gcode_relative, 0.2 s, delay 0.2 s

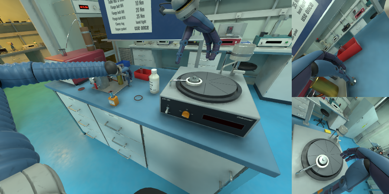R 597 100 302, 0 0 -100, 64 -77 0, 116, tips 12 -19 141, 23 117 141, 6 117 143, -11 112 137. L 738 554 57, 35 6 -93, -92 -16 -36, 26, tips 15 -22 144, 23 -60 142, 6 -65 142, -11 -57 137. Camera 144 49 434, 69 42 -59, 47 -88 -7

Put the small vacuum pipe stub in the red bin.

T1 G91 G1 X-1.0 Y0.0 Z0.5
T2 G91 G1 X18.9 Y-8.2 Z25.1 A-0.1 B0.0 C-1.0 S4.1
T2 M100 (thumb) 1.0 -8.4 -1.6
T2 M100 (index) -0.6 5.4 -2.1
T2 M100 (middle) 0.0 4.7 -1.9
